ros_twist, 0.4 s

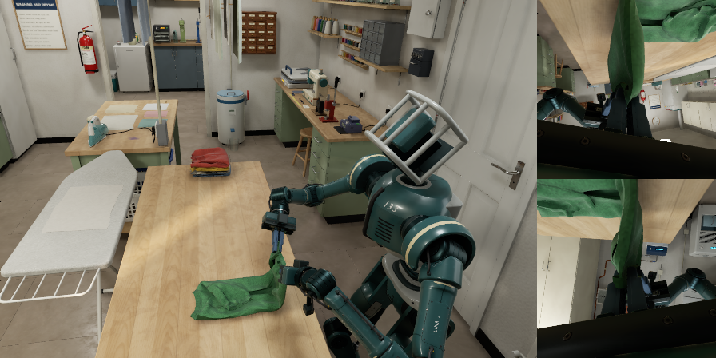R 439 -36 1032, 20 86 -47, -95 5 -31, 5. L 434 69 1031, 27 -84 -48, 94 13 31, 4. Base. Camera 631 919 1790, -14 -88 -46, -99 15 2

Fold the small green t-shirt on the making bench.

right_twist: {linear: {x: 0.114, y: 0.005, z: 0.027}, angular: {x: 0.12, y: 0.53, z: -0.25}}
right_gripper: {position: 0.004}
left_twist: {linear: {x: 0.115, y: 0.000, z: 0.023}, angular: {x: -0.17, y: 0.52, z: 0.27}}
left_gripper: {position: 0.000}
cmd_vel: {linear: {x: 0.000, y: 0.000}, angular: {z: 0.000}}
